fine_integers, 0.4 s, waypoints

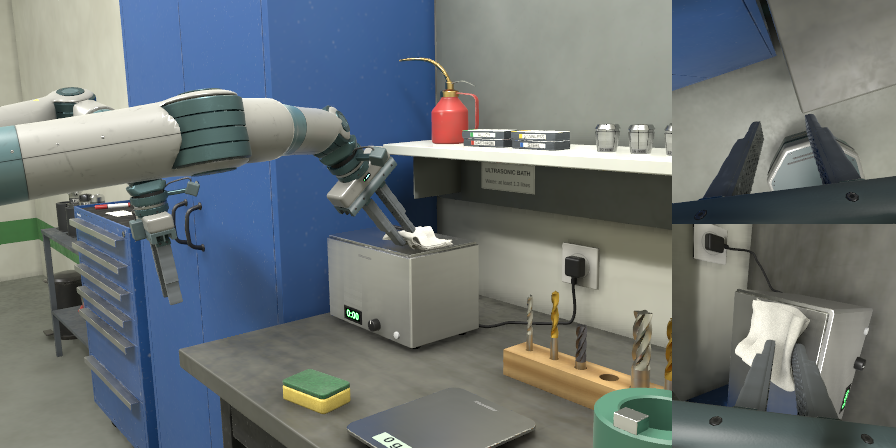R 905 -278 215, 64 0 -77, -77 0 -64, 22. L 555 8 104, 14 -2 -99, -16 -99 0, 51. Camera 76 -1280 474, 55 81 -18, 82 -57 -4
90534,-27825,21513,-18159,18191,-6619,2177,55523,809,10365,31128,-2566,2207,5059

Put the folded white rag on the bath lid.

87214,-27728,23443,-18162,18189,-6611,3378,55545,826,10355,31122,-2566,2198,5059
